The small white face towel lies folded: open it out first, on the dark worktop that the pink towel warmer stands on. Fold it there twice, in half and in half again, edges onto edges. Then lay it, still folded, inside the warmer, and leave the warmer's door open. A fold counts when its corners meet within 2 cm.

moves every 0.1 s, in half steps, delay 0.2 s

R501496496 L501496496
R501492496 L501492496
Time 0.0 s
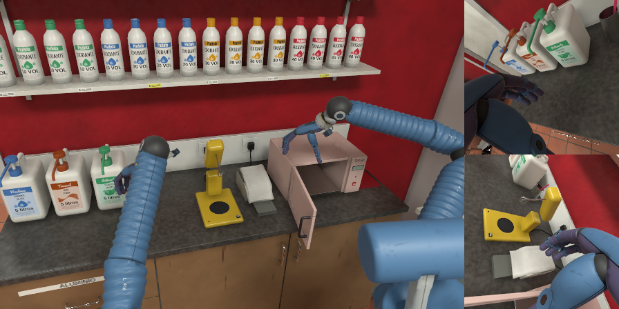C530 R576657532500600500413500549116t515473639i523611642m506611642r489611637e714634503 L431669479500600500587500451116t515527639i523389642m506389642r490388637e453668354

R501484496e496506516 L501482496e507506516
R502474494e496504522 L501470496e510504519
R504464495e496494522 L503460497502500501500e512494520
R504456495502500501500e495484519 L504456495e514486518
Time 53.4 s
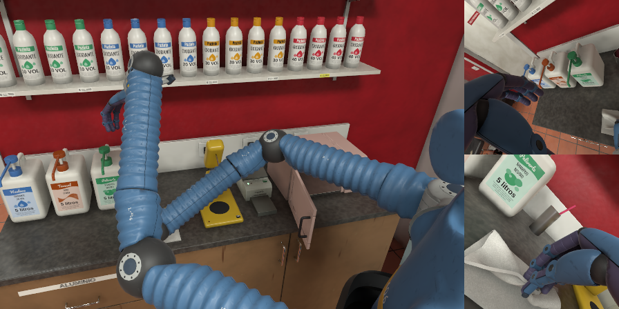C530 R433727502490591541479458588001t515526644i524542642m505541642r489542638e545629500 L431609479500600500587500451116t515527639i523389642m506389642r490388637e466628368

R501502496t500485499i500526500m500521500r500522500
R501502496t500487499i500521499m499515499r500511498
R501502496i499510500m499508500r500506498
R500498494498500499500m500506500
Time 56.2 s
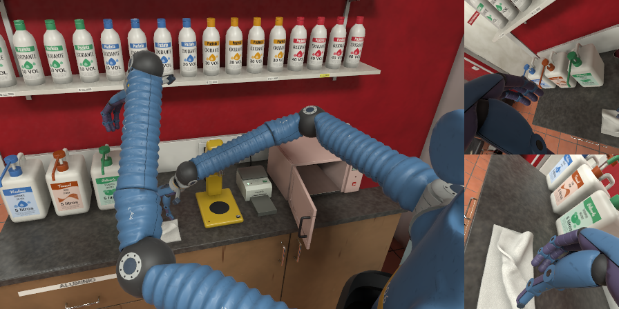C530 R444712506499600501403499523044t515512644i523571642m506571642r489571637e582617527 L431609479500600500587500451116t515527639i523389642m506389642r490388637e466628367

R512492513500462500500
R513492511500462500500
R513492511498464499500
R510494508498472499500
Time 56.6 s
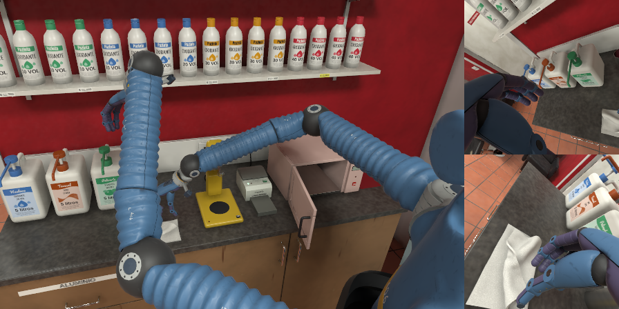C530 R446711510499600501400499495044t515512644i523571642m506571642r489571637e586619529 L431609479500600500587500451116t515527639i523389642m506389642r490388637e466628367

R505492504500480500500
hold
hold
hold
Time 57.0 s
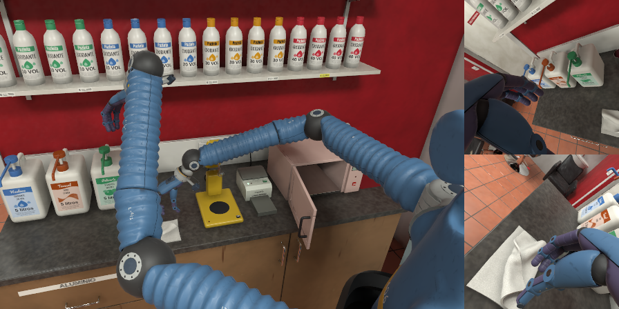C530 R448710512499600500403499477044t515512644i523571642m506571642r489571637e588623531 L431609479500600500587500451116t515527639i523389642m506389642r490388637e466628367

hold
hold
R497500501t500497500i500504500m500503500r500504500
R490502505t500493499i500507500m500507500r500507500
R479508509t500490499i500510500m500510500r500510500e471516487
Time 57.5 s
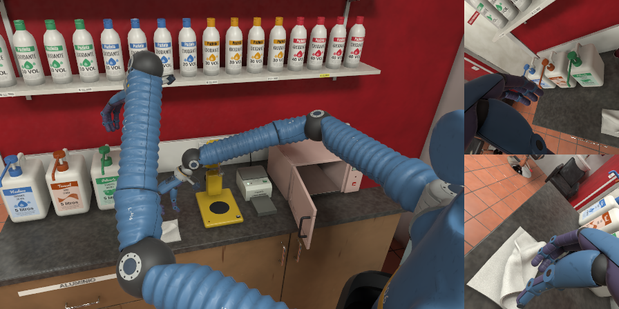C530 R448710512499600500403500477045t515511644i523571642m506572642r489572637e588623530 L431609479500600500587500451116t515527639i523389642m506389642r490388637e466628367

R472510513t500489498i500511500m500511500r500511500
R466512515t500489498i500511500m500511500r500511500
R465514519t500490498i500510500m500510500r500510500
R465512519
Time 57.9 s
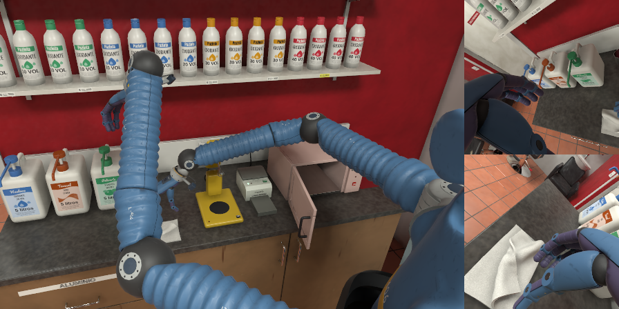C530 R442713515500600500403500477070t515499643i523585643m506585642r489585637e582626528 L431609479500600500587500451116t515527639i523389642m506389642r490388637e466628367

R466514517
R466512517
R466516515e453532471
R469518514e451530470
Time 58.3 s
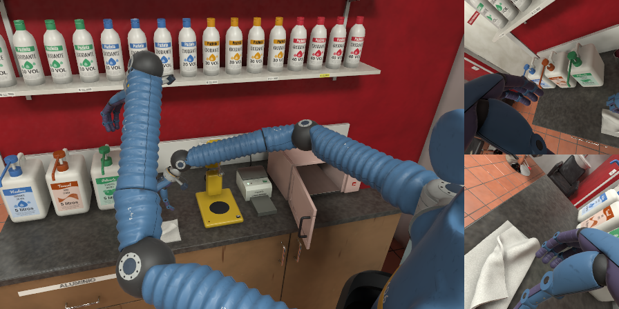C530 R434717519500600500403500477083t515492641i523591642m506591642r489592637e575632524 L431609479500600500587500451116t515527639i523389642m506389642r490388637e466628367

R476526508
R485530501
R494532493
R501532486
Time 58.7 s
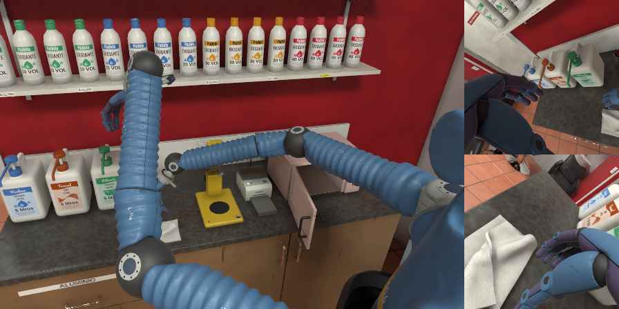C530 R429723522500600500403500477084t515492641i523591642m506591642r489592637e569637520 L431609479500600500587500451116t515527639i523389642m506389642r490388637e466628367

R505530476
R507522466
R508514458
R510506452e491496496
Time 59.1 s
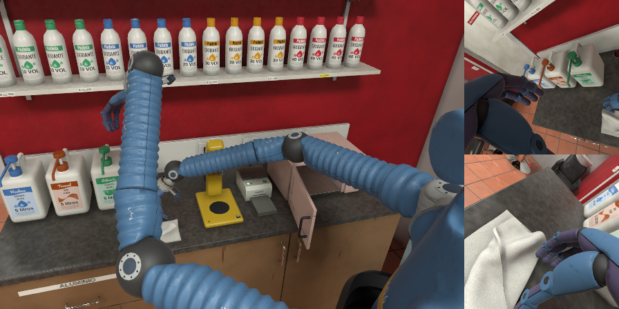C530 R429730518500600500403500477084t515492641i523591642m506591642r489592637e569640519 L431609479500600500587500451116t515527639i523389642m506389642r490388637e466628367

R513500445
R514498443
R515496444
R513494445
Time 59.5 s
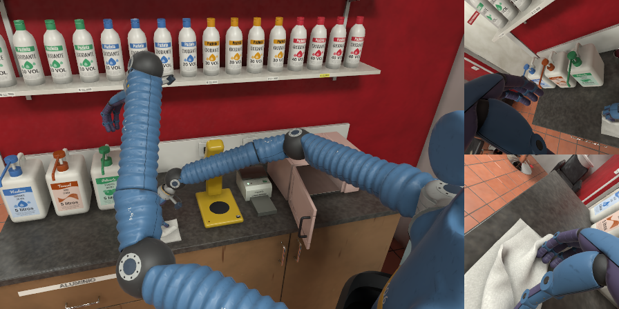C530 R431732508499600500403500477084t515492641i523591642m506591642r489592637e569636520 L431609479500600500587500451116t515527639i523389642m506389642r490388637e466628367

R513494445
R513486445e487484495
R512476447
R513466451
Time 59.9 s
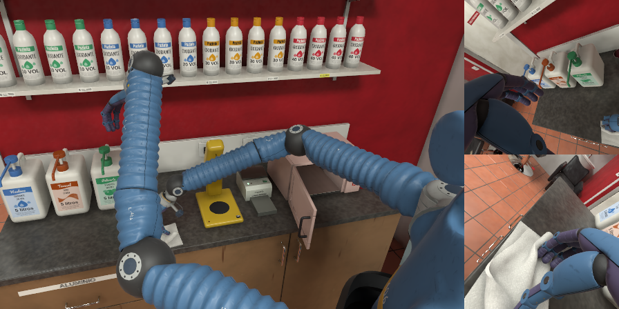C530 R434731497499600500403499477084t515492641i523591642m506591642r489592637e569632520 L431609479500600500587500451116t515527639i523389642m506389642r490388637e466628367

R512462458
R510470468
R507480477
R503488486
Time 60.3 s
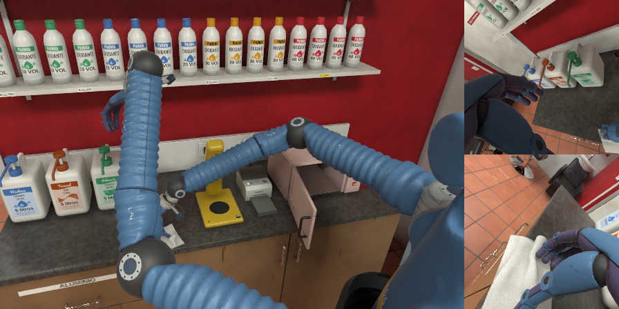C530 R436725488499600500403499477084t515492641i523591642m506591642r489592637e570625521 L431609479500600500587500451116t515527639i523389642m506389642r490388637e466628368

hold
hold
hold
hold
hold
